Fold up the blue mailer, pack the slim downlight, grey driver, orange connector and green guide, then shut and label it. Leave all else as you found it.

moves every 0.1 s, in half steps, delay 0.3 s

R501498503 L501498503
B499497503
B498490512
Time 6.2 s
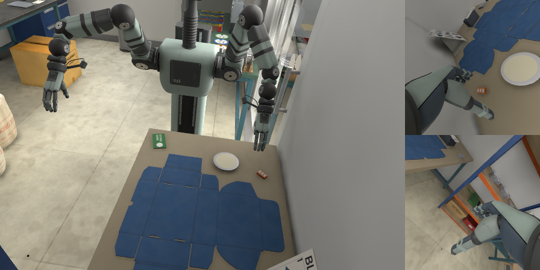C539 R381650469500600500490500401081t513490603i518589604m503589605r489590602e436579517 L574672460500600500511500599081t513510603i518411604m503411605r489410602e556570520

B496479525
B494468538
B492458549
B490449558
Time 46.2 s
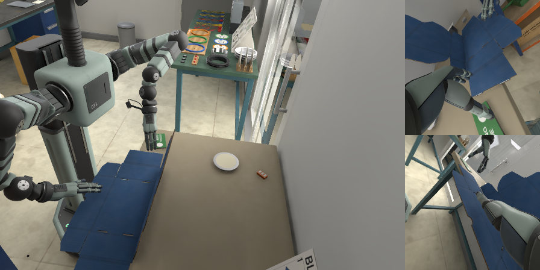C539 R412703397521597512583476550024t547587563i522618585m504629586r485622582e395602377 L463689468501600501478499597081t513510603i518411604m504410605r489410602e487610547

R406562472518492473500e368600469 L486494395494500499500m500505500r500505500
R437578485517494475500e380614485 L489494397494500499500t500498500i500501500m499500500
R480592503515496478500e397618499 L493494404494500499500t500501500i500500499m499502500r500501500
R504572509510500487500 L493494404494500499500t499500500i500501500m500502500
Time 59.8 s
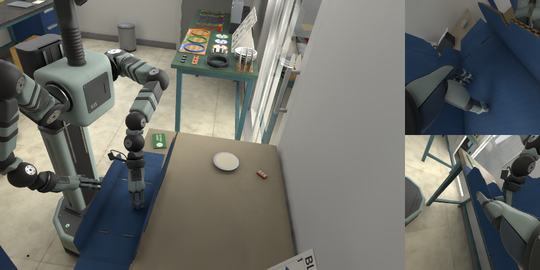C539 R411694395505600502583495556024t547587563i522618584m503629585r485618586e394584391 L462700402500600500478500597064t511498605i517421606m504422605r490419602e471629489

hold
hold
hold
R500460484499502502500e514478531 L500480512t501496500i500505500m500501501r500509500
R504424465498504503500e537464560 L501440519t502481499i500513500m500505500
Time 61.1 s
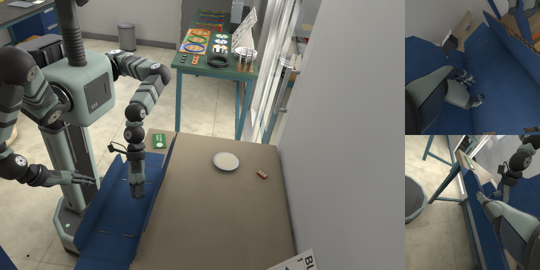C539 R409685391502600501584498554023t547587563i522617586m503629585r485622582e398579399 L462693404500600501478499597037t513482604i517434605m504431605r490428602e472624491

Lt498531508i500481503m500491502r500502500
Lt498533507i500481502m500489502r500499500
L497500501
R523488499500504500500 L495482525500496500500
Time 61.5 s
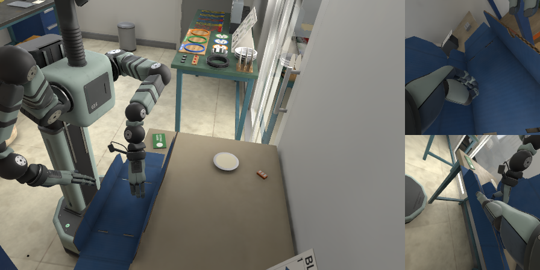C539 R409684391501600500584499554024t547587563i522618585m503629585r485622582e399578399 L462693404500600501478499597025t513475603i518439605m504436605r490432602e472624491

R559472497499508502500 L493456556497490501500
R582462494499508502500 L491440577497486501500
R586460494499510502500 L490436582497486501500
R582462489500510500500 L488438578500488500500
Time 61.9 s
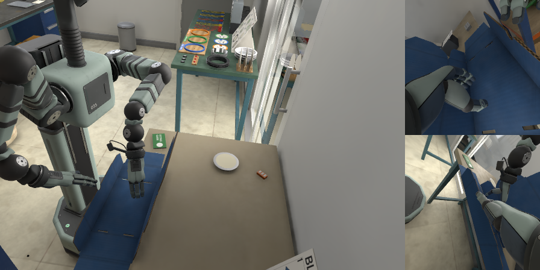C539 R412683390501600500585499553024t547587563i522618585m503629585r485622582e399578400 L461690406501600501476499597049t513491604i518429605m504430605r490429602e473623492

R584462486500510500500 L486438577500488500500
R587470489500510500500 L488454583500486500500e513466554
R595478494498512499500 L493470593502486501500e516476557
R573486498 L497486574502490501500
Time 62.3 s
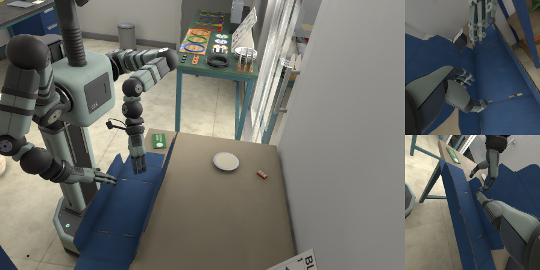C539 R430675388500600500588500547024t547587563i522618585m503629585r485622582e404575409 L459677423500600499467501594050t513492604i518429605m504430605r490429602e478613504

R534494501500504500500 L498494536
hold
R496500500
R496498500499500497500
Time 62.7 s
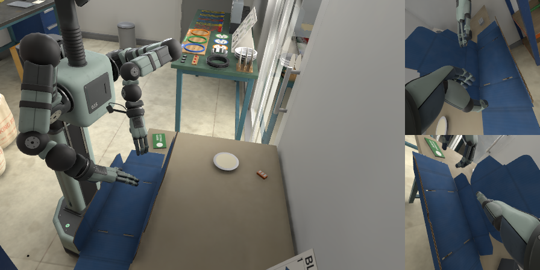C539 R447671386499600500591501541024t547587563i522618585m503629585r485622582e409575413 L459672438500600499459501591050t513492604i518429605m504430605r490429602e481607515

R498498503
Rt501500500i500502497
Rt512490506i499497503m500497504r500499501
Rt519468520i497487511m500487511r501494506
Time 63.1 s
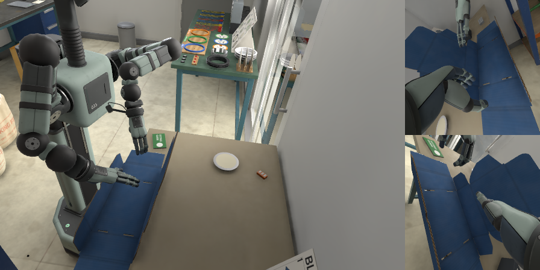C539 R446671386500600500591500541024t547587563i522618585m503629585r485622582e409575413 L458672438500600499459500591050t513492604i518429605m504430605r490429602e481606515

Rt507443535i496480515m500473517r502486512
Rt476426536i497478513m500470515r503481514
Rt451431522i498485507m500475508r503477513
Rt457457508i499492504m500486503r502482509
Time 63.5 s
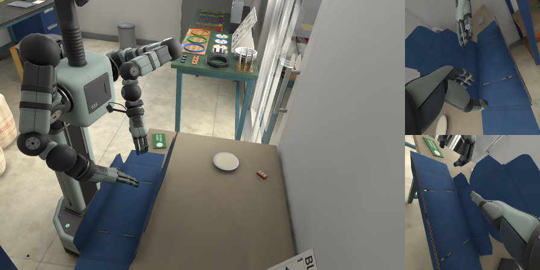C539 R446671386500600500591500541032t562570574i520608594m503621593r486618586e409575413 L458672438500600499459500591050t513492604i518429605m504430605r490429602e481606515

Rt473477498r501489505
Rt491491498
Rt496496498
hold
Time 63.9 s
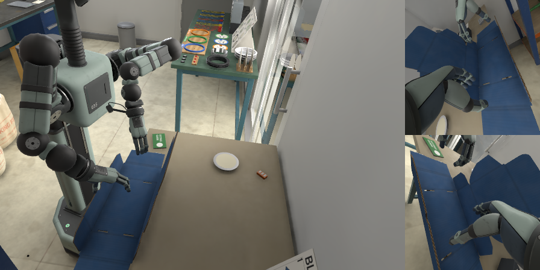C539 R446671386500600500591500541081t519496605i518590604m503591605r489593601e409575413 L458672438500600499459500591050t513492604i518429605m504430605r490429602e481606515

Rt499499500
hold
L501498503
R501498503 B499499500
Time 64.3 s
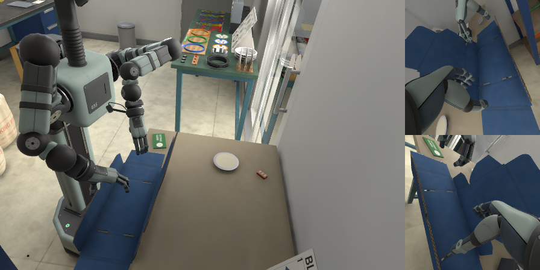C539 R446671386500600500591500541081t513489603i518589604m503590605r489590602e409575413 L458672438500600499459500591050t513492604i518429605m504430605r490429602e481606515

R502498504 L502500504 B498498501
R502498504 L502500504 B498498501
R504498505 L504498505 B497497501
R506498506 L506498506 B497497501
R506498506 L509500505500502500500 B496496502
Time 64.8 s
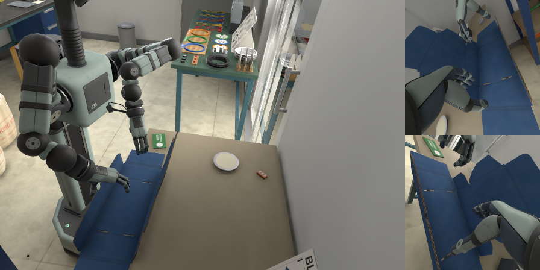C539 R447671386500600500591500541081t513489603i518589604m503590605r489590602e409575413 L458672438500600499459500591050t513492604i518429605m504430605r490429602e480606516

R507498504500502500500 L509500505 B496496502
R509498505 L510498506 B495495502
R509498508 L510498506 B494495502
R511498509 L512500507 B493494502
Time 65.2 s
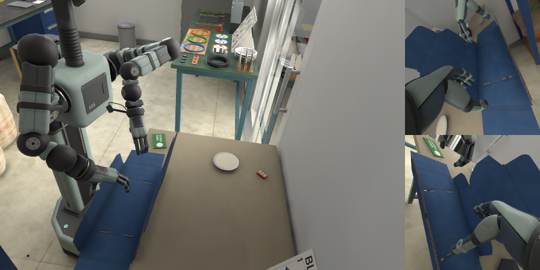C539 R447671386500600500591500541081t513489603i518589604m503590605r489590602e408575412 L459672438500600500459500591050t513492604i518429605m504430605r490429602e479607517

R512498507500502500500 L514500508 B493493503
R512498507 L516498509500502500500 B493493503
R514500508 L517498507 B493493503
R514500508 L517498507 B492492503
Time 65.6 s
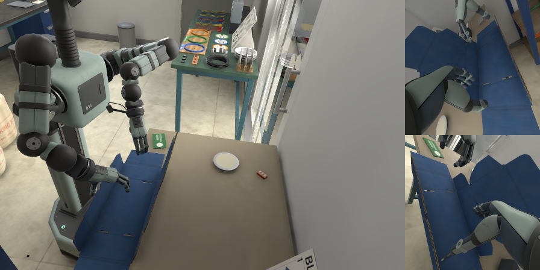C539 R447671386500600500591500541081t513489603i518589604m503590605r489590602e406575412 L458672438500600500459500591050t513492604i518429605m504430605r490429602e476608519

R516498509500502500500 L518498508 B491491504
R516498509 L518498508498502499500 B491491504
R517498510498502499500 L520498509 B490491504
R519498511 L522500510500502500500 B490490504
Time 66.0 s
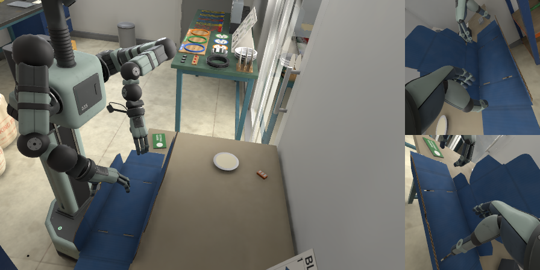C539 R447671386499600500591500541081t513489603i518589604m503590605r489590602e404576411 L459672438500600500459500591050t513492604i518429605m504430605r490429602e473608521

R519498511500502500500 L520500509 B490490504
R518498508 L523498508500502500500 B489490504
R518500508500502500500 L523500508e509516517 B489490504
R521498512 L524500511500502500500 B489489505
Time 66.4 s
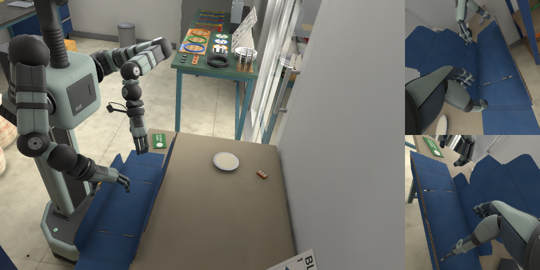C539 R447671386500600500591500541081t513489603i518589604m503590605r489590602e401576411 L459672438500600499459500591050t513492604i518429605m504430605r490429602e469610523

R523498513500502500500 L525498509 B488488505
R522498510500502500500 L527498509500502500500 B488488505
R520498509 L525498509 B488488505
R522498510498502499500 L525498509500502500500 B488488505
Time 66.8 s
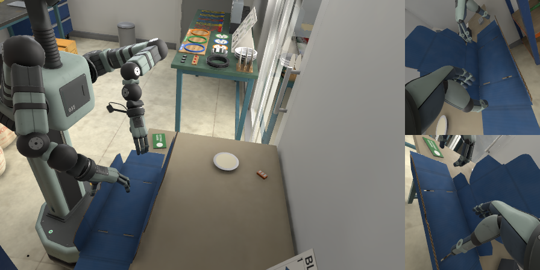C539 R447671386500600500591500541081t513489603i518589604m503590605r489590602e399576410 L459672438500600500459500591050t513492604i518429605m504430605r490429602e465612525

R524500511 L528500511500502500500 B487488505
R524498511500502500500 L528500511 B487488505
R524498511500502500500 L526498510498502499500 B487488505
R524498511500502500500 L526498510 B487487505
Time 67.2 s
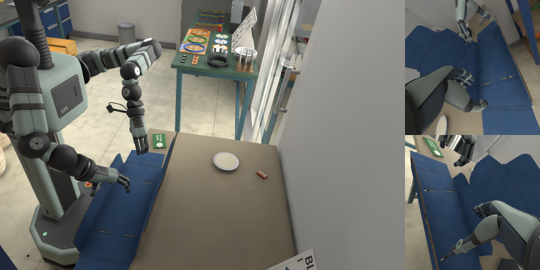C539 R447671386499600500591501541081t513489603i518589604m503590605r489590602e396577409 L459672438500600500459500591050t513492604i518429605m504430605r490429602e459613526

R524498511500502500500 L526498510500502500500 B487487505
R524498511501502498500 L527498509500502500500 B487487505
R522500510501504498500 L527498509500502500500 B487488505
R524498511 L528500511500502500500 B487488505
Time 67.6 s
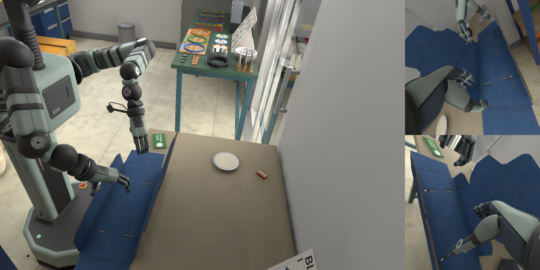C539 R447671386499600500591501541081t513489603i518589604m503590605r489590602e392578408 L459672438500600499459501591050t513492604i518429605m504430605r490429602e450614528

R524498511 L528500511 B487487506
R524498511498502499500e518512513 L526498510500502500500e503512506 B487487506
R522500510 L527498509 B487488505
R522498510500502500500 L526498510500502500500 B487488504
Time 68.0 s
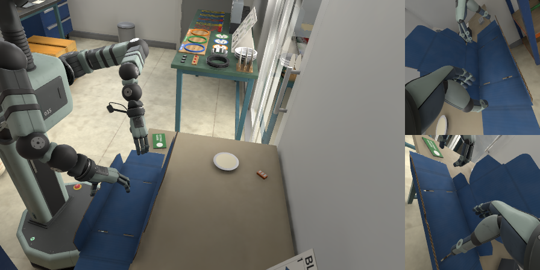C539 R447671386500600500591500541081t513489603i518589604m503590605r489590602e389579407 L459672438500600499459500591050t513492604i518429605m504430605r490429602e445615528

R524498511 L526498510498502499500 B488488505
R522498510500502500500 L525498509 B488488505
R522500510 L526500508500502500500 B488488505
R519500506500502500500 L522500506 B486487505
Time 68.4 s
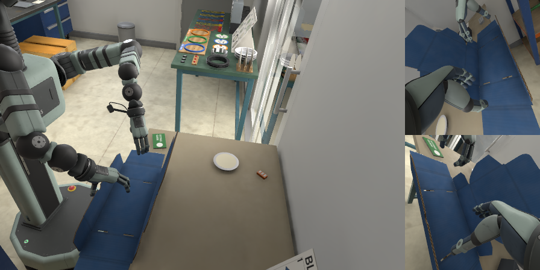C539 R447671386500600500591500541081t513489603i518589604m503590605r489590602e386581406 L459672438500600499459500591050t513492604i518429605m504430605r490429602e438616527

R507498499501502498500 L510494499502504497500 B486487504
R500496496 L502492497 B486488503
R501496498502502497500 L504494498501502498500 B486488505
R505498503501502498500 L511498501 B487489506
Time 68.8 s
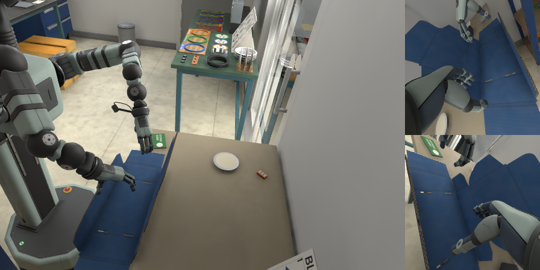C539 R450672387498600499591502541081t513489603i518589604m503590605r489590602e381582403 L462673440499600499459501591050t513492604i518429605m504430605r490429602e429616525

R510500506498502499500 L515500506 B490491504
R519502506 L521500507500502500500 B493494501
R531508511499502502500 L534508510 B494494502
R535510515 L538514515 B494494504
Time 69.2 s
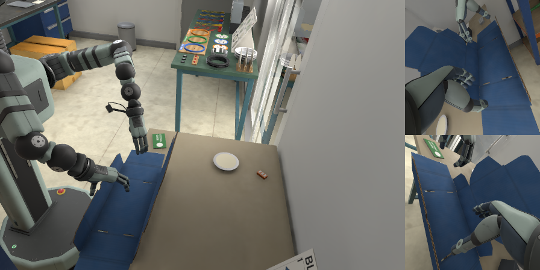C539 R445671386500600500591500542081t513489603i518589604m503590605r489590602e377582401 L457671438500600499458501591050t513492604i518429605m504430605r490429602e423615523

R529506514 L532508513 B494494504
R517500510 L522500510 B493492504
R511496504500502500500 L513496505500502500500 B492491504
R511498501 L511498501 B492491504
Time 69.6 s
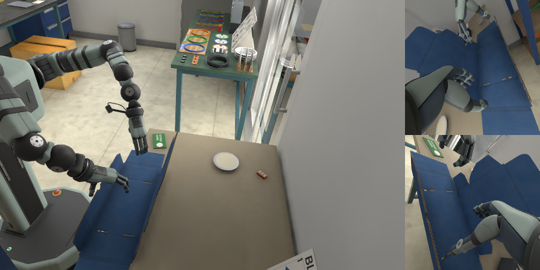C539 R447671386500600500591500541081t513489603i518589604m503590605r489590602e376585400 L459672438500600500459500591050t513492604i518429605m504430605r490429602e419617522

R511500501 L511498501 B493492503
R510500506 L513500505 B493493503
R510500506 L513500505500502500500 B494494502
R507498504 L507498504 B495495502
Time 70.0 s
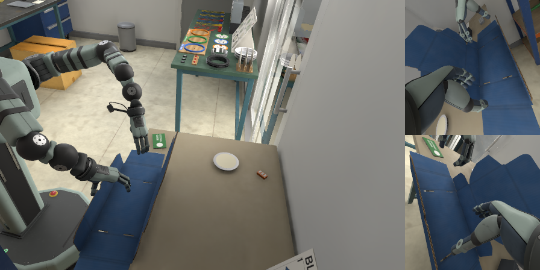C539 R447671386499600500591501541081t513489603i518589604m503590605r489590602e375587399 L459672438500600499459500591050t513492604i518429605m504430605r490429602e414617519

R505498503 L505498503 B496496502
R505498503500502500500 L507498504 B496496502
R502498504 L505498503 B497497501
R502500504 L503498502 B497497501
